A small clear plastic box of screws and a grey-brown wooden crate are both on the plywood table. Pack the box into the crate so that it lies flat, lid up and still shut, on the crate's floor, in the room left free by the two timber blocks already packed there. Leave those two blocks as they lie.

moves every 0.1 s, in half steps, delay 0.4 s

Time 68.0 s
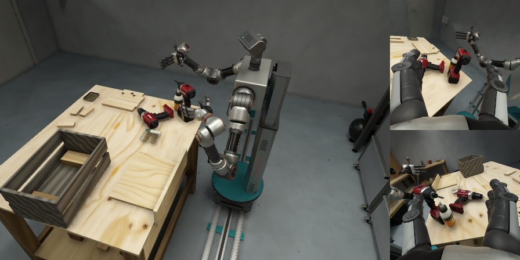C541 R473709662468507406408520533126t500425645i523574647m500574647r477574647e552762723 L510702541458507590587475543126t500576645i523426647m500426647r477426647e556778493

hold
R500498500 L500498500
R500492500e500492500 L500492500e500492500
R500482500e500482500 L500482500e501482502
R500474500e502472499 L500474500e501474502
R502466499e500466500 L500466500e501466502
R500460500e500460500 L500458500e499460498
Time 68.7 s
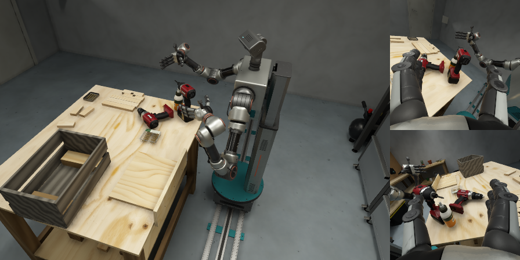C541 R473709662468507406408520533126t500425645i523574647m500574647r477574647e552762723 L510702541458507590587475543126t500576645i523426647m500426647r477426647e556778493

R500452500e498456501 L500452500e496454495
R500448500e496452501 L500448500e494450492
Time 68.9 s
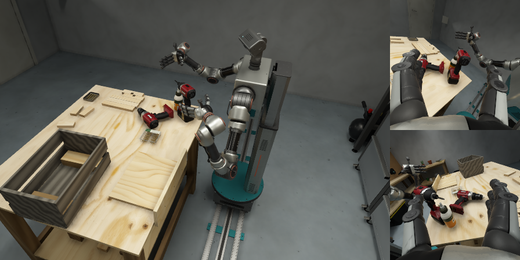C541 R473707662468507406408520533126t500425645i523574647m500574647r477574647e552760723 L510700541458507590587475543126t500576645i523426647m500426647r477426647e556776493

R500454500e498456501 L500454500e498456497
R500460500e500460500 L500460500e501462502
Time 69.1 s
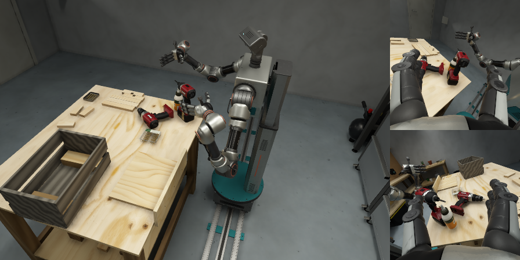C541 R473703662468507406408520533126t500425645i523574647m500574647r477574647e552756723 L510696541458507590587475543126t500576645i523426647m500426647r477426647e556772493

R500462500e500460500 L500462500e501462502
R500460500e500460500 L500460500e500460500
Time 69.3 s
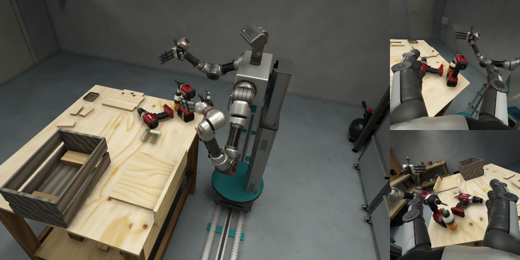C541 R473698662468507406408520533126t500425645i523574647m500574647r477574647e551751723 L510691541458507590587475543126t500576645i523426647m500426647r477426647e556767493

R500458500e500458500 L500458500e499460498
R500460500e500460500 L500460500e500460500
